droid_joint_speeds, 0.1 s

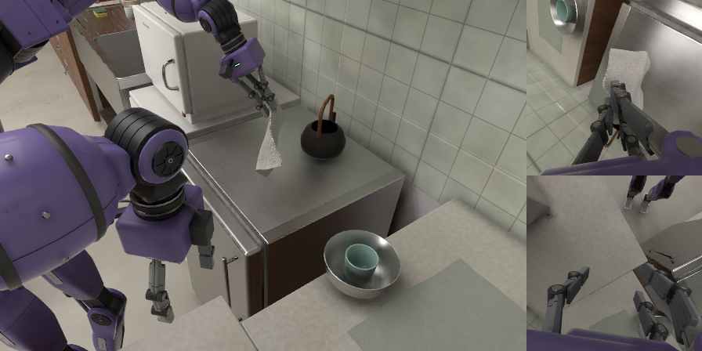R joints 87 66 -69 109 -87 88 -119, 499 -160 251, 0 0 -100, 0 100 0, 88. L joints 45 103 -44 117 78 -48 128, 524 405 258, 52 -2 -85, -85 4 -52, 4. Torso joints 535. Camera 693 -460 728, -16 76 -63, 98 21 0

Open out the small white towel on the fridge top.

[-0.07, -0.05, -0.04, -0.06, -0.02, -0.04, -0.04, 0.31, 0.51, -0.59, -0.46, -0.32, -0.75, 0.08, 0.38, 0.96, 0.018]
